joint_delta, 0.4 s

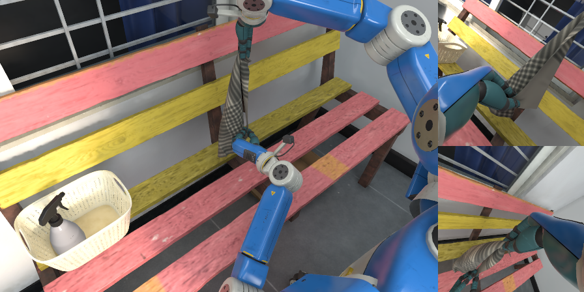R joints 115 46 -80 73 79 -106 89, 644 -136 462, 0 0 -100, 69 -72 0, 0, tips 16 42 126, 22 53 126, 4 49 126. L joints 31 1 -47 104 -39 -71 137, 598 -125 220, 71 -67 -21, -68 -73 0, 0, tips 14 -36 126, 20 -48 125, 4 -47 125. Torso joints 298. Base. Camera 113 395 866, 53 -46 -71, -64 -77 2

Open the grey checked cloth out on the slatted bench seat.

R500500500501500500501500t500512496i499492497m500495498 L507507494500504495509501t502485495i499507497m501503498 B500500500
